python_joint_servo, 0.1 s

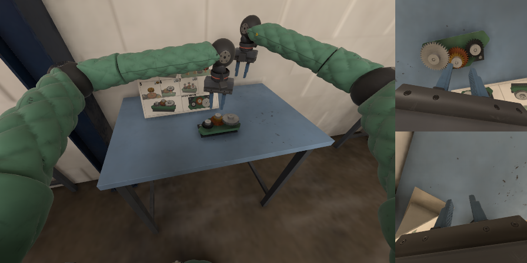R joints 92 33 -80 76 -91 101 71, 941 -200 173, 0 0 -100, -47 -88 0, 35. L joints 92 24 -83 107 93 -97 -107, 692 -59 132, 0 0 -100, 17 99 0, 35. Torso joints 576. Camera 149 1 480, 73 3 -68, 4 -100 0
right.servo_j([1.613, 0.572, -1.394, 1.320, -1.592, 1.766, 1.240])
right.gripper.move(0.035)
left.servo_j([1.603, 0.419, -1.452, 1.859, 1.623, -1.689, -1.867])
left.gripper.move(0.035)
torso.move(0.576)

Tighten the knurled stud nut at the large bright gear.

right.servo_j([1.614, 0.573, -1.393, 1.319, -1.591, 1.767, 1.238])
left.servo_j([1.620, 0.507, -1.447, 1.902, 1.647, -1.699, -1.909])
torso.move(0.575)
